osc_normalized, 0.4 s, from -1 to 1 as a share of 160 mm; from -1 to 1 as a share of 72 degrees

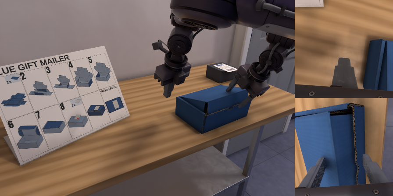R 463 -5 114, 48 -6 -87, -87 10 -48, 66. L 577 236 152, 31 -8 -95, -3 -100 8, 0. Base. Camera 52 712 498, 71 -53 -46, -59 -80 1

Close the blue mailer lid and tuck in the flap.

[-0.084, 0.008, -0.082, 0.025, 0.235, -0.002, -0.45, 0.001, -0.003, 0.000, 0.000, 0.000, 0.000, 1.00, 0.000, 0.000, 0.000]
